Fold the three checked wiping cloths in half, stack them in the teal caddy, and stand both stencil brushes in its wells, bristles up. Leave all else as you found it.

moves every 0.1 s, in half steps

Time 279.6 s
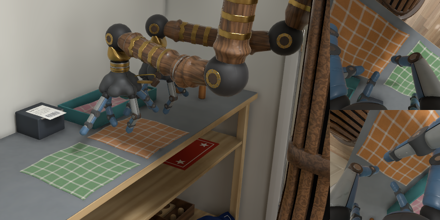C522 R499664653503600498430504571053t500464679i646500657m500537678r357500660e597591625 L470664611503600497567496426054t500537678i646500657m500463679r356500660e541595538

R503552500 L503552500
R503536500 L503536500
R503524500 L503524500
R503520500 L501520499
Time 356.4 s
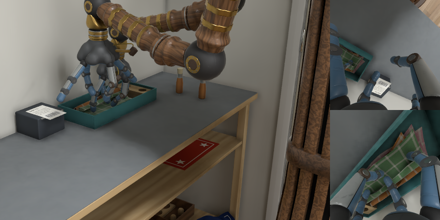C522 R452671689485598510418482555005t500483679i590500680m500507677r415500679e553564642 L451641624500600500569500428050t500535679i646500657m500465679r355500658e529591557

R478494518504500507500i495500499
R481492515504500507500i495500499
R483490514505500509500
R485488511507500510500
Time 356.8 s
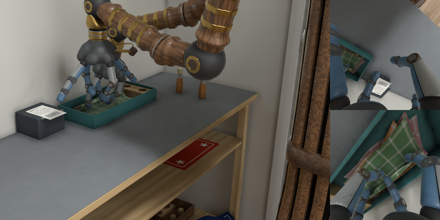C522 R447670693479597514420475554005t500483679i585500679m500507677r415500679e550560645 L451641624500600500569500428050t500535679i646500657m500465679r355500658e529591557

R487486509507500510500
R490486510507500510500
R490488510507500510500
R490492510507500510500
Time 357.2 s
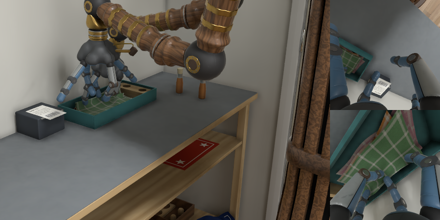C522 R443668695473594519422467553005t500483679i584500679m500507677r415500679e552563643 L451641624500600500569500428050t500535679i646500657m500465679r355500658e529591557

R488492511507500510500
R490496510507500510500
R491498508507500510500
R494500505505500509500
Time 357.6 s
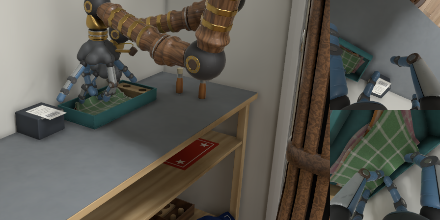C522 R440667698466591523424459551005t500483679i584500679m500507677r415500679e553564643 L451641624500600500569500428050t500535679i646500657m500465679r355500658e529591557

R497508503
R501510501
R503490500
R504464499
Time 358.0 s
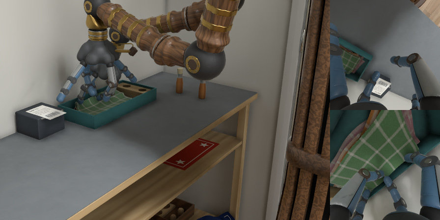C522 R439667698465591524425458551005t500483679i584500679m500507677r415500679e553564643 L451641624500600500569500428050t500535679i646500657m500465679r355500658e529591557

R509450497
R517448498
R533450494496500496500
R551454493492500488500e517518486
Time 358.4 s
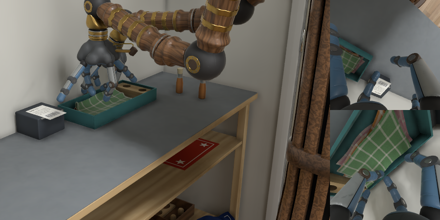C522 R444656697467592522424460551005t500483679i584500679m500507677r415500679e560571639 L451641624500600500569500428050t500535679i646500657m500465679r355500658e529591557

R565454494489500483500
R575454490488500481500
R584454490487500480500
R584454490487502480500
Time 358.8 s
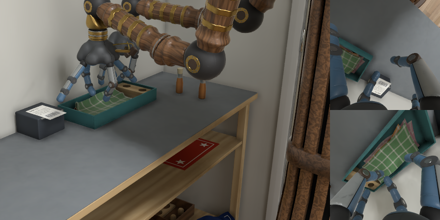C522 R459648695478596515420473554005t500483679i584500679m500507677r415500679e567576636 L451641624500600500569500428050t500535679i646500657m500465679r355500658e529591557

R571460491488502481500
R558468492489500483500
R534480496
hold
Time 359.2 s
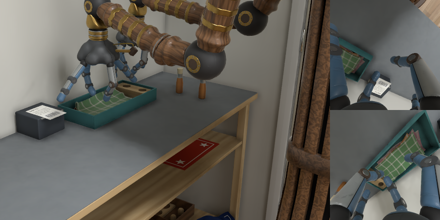C522 R471641693487599508418485555005t500483679i584500679m500507677r415500679e571579635 L451641624500600500569500428050t500535679i646500657m500465679r355500658e529591557

hold
hold
hold
Rt500499500i501500500m500501500
Rt500486505i504500501m500515506r496500501
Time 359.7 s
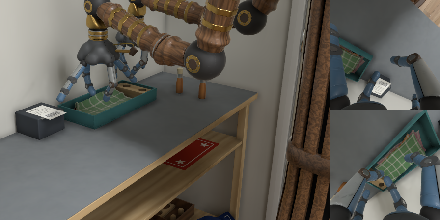C522 R471641693488599508418486555005t500483679i584500679m500507677r415500679e570578636 L451641624500600500569500428050t500535679i646500657m500465679r355500658e529591557

Rt500456510i512500502m500548512r488500501
Rt500435507i520500501m500574509r481500501
R503498500t500434498i520500499m500584497r480500499
Rt500451492m500562491
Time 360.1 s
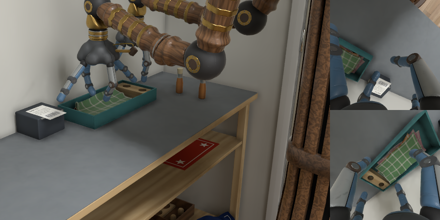C522 R471641693488599508418486555135t500420688i604500680m500575689r396500680e570578636 L451641624500600500569500428050t500535679i646500657m500465679r355500658e529591557

Rt500470491i506500499m500535490
hold
hold
Rt500499499
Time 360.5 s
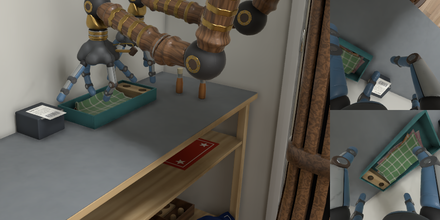C522 R471641693488599508418486555195t500390679i610500679m500609679r391500679e570578636 L451641624500600500569500428050t500535679i646500657m500465679r355500658e529591557

hold
R512498508500496500500t500511500i494500500m500494500r505500500 L504498496
R529496525501488499500t500513500i489500500m500488500r511500500 L505498490
R546494544501480499500t500512500i488500500m500488500r511500500 L509498483
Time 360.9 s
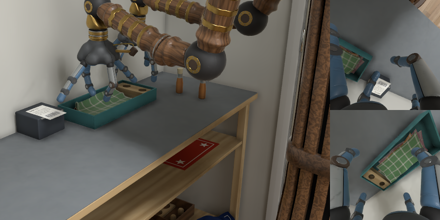C522 R474641696488599508416486552184t500399679i604500679m500603679r396500679e572579636 L451641623500600500569500428050t500535679i646500657m500465679r355500658e530591556

R564492560500474497500t500507500i489500500m500489500r511500500 L512498478
R575492569502470496500t500505500i489500500m500488500r511500500 L512498475
R578492572504466496500t500504500i489500500m500488500r511500500 L511498474
R578492572503466497500t500505500i489500500m500488500r511500500 L511498474
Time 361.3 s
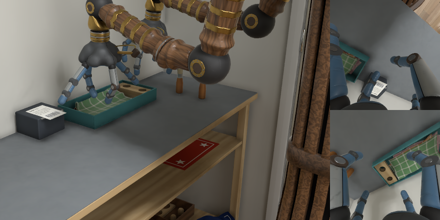C522 R487639708489599507407487534163t500407679i591500679m500590679r409500679e579582642 L453640618500600500569500428050t500535679i646500657m500465679r355500658e532593552

R577490574502468496500t500507500i489500500m500488500r511500500 L511498474
R578492575503468494500t500508500i489500500m500488500r511500500 L511500471
R577492574504468496500t500508500i488500500m500488500r511500500e513500526 L511500471
R575490572503468497500t500508500i488500500m500488500r511500500 L511498474
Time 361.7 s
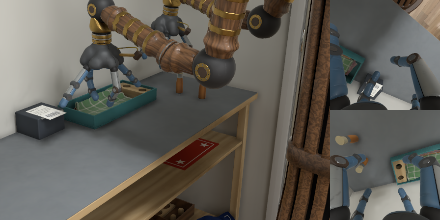C522 R506638727490599506401489505138t500417679i576500679m500574679r423500679e585583647 L455640612500600500569500428050t500535679i646500657m500465679r355500658e535594547

R575490569503468494500t500509500i488500500m500488500r512500500 L511500474
R567492563503472494500t500509500i488500500m500488500r512500500 L509498475
R552494550503478497500t500509500i488500500m500488500r512500500 L509498481
R534494531501486499500t500510500i488500500m500488500r512500500 L505500487
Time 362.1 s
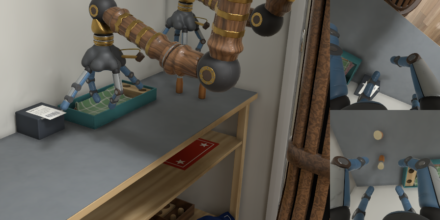C522 R520636740491599505402492483113t500428679i562500679m500560679r437500679e588583653 L457640607500600500569500428050t500535679i646500657m500465679r355500658e537595543

R517496512501494499500t500512500i488500500m500488500r512500500
Rt500512500i488500500m500488500r513500500 L500498497
Rt500512500i487500500m500488500r513500500
Rt500512500i487500500m500488500r513500500
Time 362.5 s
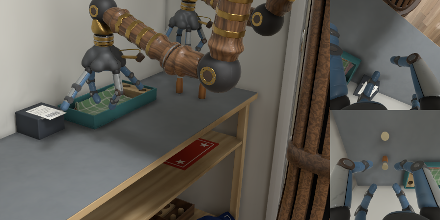C522 R522636742491599506402493481084t500442679i548500679m500546679r452500679e588583654 L457640606500600500569500428050t500535679i646500657m500465679r355500658e537595543

Rt500512500i487500500m500487500r513500500
Rt500512500i487500500m500487500r513500500
R500498497t500512500i494500500m500494500r506500500 L503498497
Rt500512499i494500499m500495499r507500499
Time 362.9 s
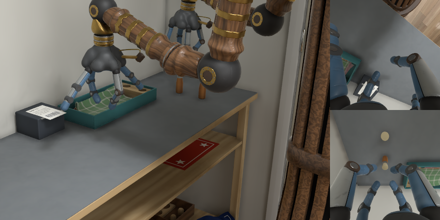C522 R522636742491599506402493481058t500456679i535500679m500533679r465500680e588583654 L457640606500600500569500428050t500535679i646500657m500465679r355500658e537595543

Rt500512500
Rt500503498i492500497m500492497r508500497
Rt500510494i478500490m500479490r521500490
R501504499t500503501i500500501m500501501r500500501
